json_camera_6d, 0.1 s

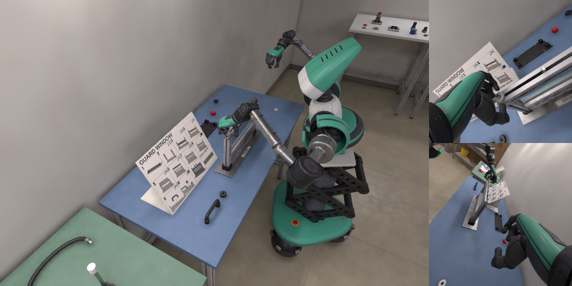R 351 -448 1616, -16 85 50, -70 25 -67, 22, tips 16 20 106, 17 71 107, 6 44 74, -10 40 66, -22 39 59. L 63 -38 1265, 2 74 67, 87 32 -37, 20, tips 16 -22 107, 17 -71 108, 6 -44 74, -10 -41 63, -22 -39 59. Base. Camera 1791, -1 -76 -65
{"right": {"position": [0.351, -0.448, 1.616], "rotation": [0.693, 0.459, -0.556, -0.702, 0.253, -0.666], "gripper": 0.022, "thumb": [0.016, 0.020, 0.106], "index": [0.017, 0.071, 0.107], "middle": [0.006, 0.044, 0.074], "ring": [-0.010, 0.040, 0.066], "little": [-0.022, 0.039, 0.059]}, "left": {"position": [0.063, -0.038, 1.265], "rotation": [0.489, -0.595, 0.638, 0.872, 0.316, -0.374], "gripper": 0.020, "thumb": [0.016, -0.022, 0.107], "index": [0.017, -0.071, 0.108], "middle": [0.006, -0.044, 0.074], "ring": [-0.010, -0.041, 0.063], "little": [-0.022, -0.039, 0.059]}, "base": [0.000, 0.000, 0.000]}

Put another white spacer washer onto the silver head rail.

{"right": {"position": [0.353, -0.445, 1.618], "rotation": [0.705, 0.451, -0.547, -0.690, 0.261, -0.675], "gripper": 0.017, "thumb": [0.017, 0.025, 0.105], "index": [0.018, 0.066, 0.106], "middle": [0.006, 0.044, 0.072], "ring": [-0.010, 0.040, 0.064], "little": [-0.021, 0.040, 0.057]}, "left": {"position": [0.063, -0.040, 1.264], "rotation": [0.489, -0.595, 0.638, 0.872, 0.316, -0.374], "gripper": 0.020, "thumb": [0.016, -0.022, 0.106], "index": [0.017, -0.071, 0.108], "middle": [0.006, -0.044, 0.074], "ring": [-0.010, -0.041, 0.065], "little": [-0.021, -0.039, 0.060]}, "base": [0.000, 0.000, 0.000]}
